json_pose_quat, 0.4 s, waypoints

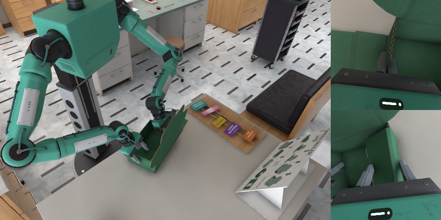R 484 -213 61, 39 22 -89, -2 -97 -25, 64. L 513 5 10, 42 -3 -91, -5 -100 0, 2. Base. Camera 894 -756 1014, -33 64 -69, 88 47 1
{"right": {"position": [0.484, -0.213, 0.061], "rotation": [0.121, -0.973, 0.034, -0.196], "gripper": 0.064}, "left": {"position": [0.513, 0.005, 0.010], "rotation": [0.008, 0.976, -0.026, 0.215], "gripper": 0.002}, "base": [0.000, 0.000, 0.000]}

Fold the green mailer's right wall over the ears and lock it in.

{"right": {"position": [0.484, -0.220, 0.037], "rotation": [0.014, -0.968, 0.010, -0.251], "gripper": 0.045}, "left": {"position": [0.513, 0.006, -0.002], "rotation": [0.006, 0.976, -0.024, 0.218], "gripper": 0.000}}
